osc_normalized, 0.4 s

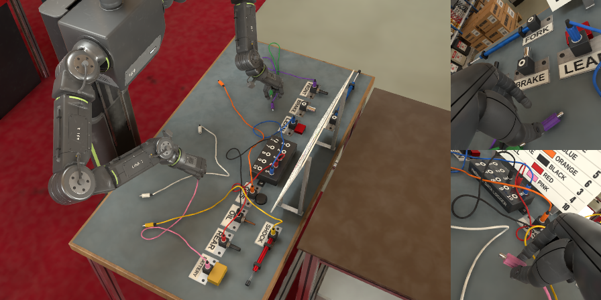R 355 -112 94, -8 22 -97, 94 35 0, 2, tips 13 29 106, 14 49 107, 5 37 55, -8 35 50, -18 35 45. L 424 337 52, 0 1 -100, -89 -47 0, 13, tips 13 -22 105, 13 -57 105, 5 -37 62, -9 -34 55, -17 -33 50. Base. Camera 900 -896 1381, -31 55 -78, 89 46 -3

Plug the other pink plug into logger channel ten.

[0.160, 0.205, 0.111, -0.298, -0.164, 0.265, 1.00, 0.000, 0.000, 0.000, 0.000, 0.000, 0.000, 0.000, 0.000, 0.000, 0.000, 0.000, 0.000, 0.000, 0.000, 0.000, 0.000, 0.002, -0.001, 0.000, 0.000, 0.000, 0.69, 0.000, 0.000, 0.000, 0.000, 0.000, 0.000, 0.000, 0.000, 0.000, 0.000, 0.000, 0.000, 0.000, 0.000, 0.000, 0.000, 0.000, 0.000]
